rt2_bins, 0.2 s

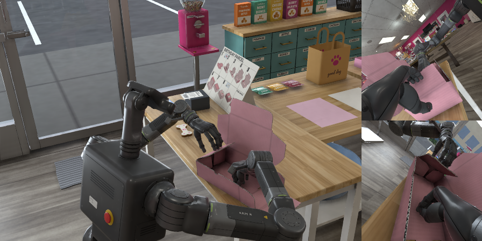R 519 -55 776, 4 12 -99, 29 95 12, 0, tips 12 49 121, 21 47 124, 4 51 124, -12 51 121, -28 53 109. L 530 121 863, -1 -51 -86, 0 86 -51, 66, tips 15 -7 125, 21 -88 126, 4 -88 125, -12 -90 121, -27 -89 109. Base. Camera -463 -968 1738, 55 70 -45, 77 -64 -5

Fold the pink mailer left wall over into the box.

0 128 128 128 128 128 128 255 128 128 128 128 128 128 128 128 128 128 128 128 128 128 128 127 118 119 133 129 128 90 128 121 129 128 130 129 128 130 128 128 131 128 128 131 129 128 128 128
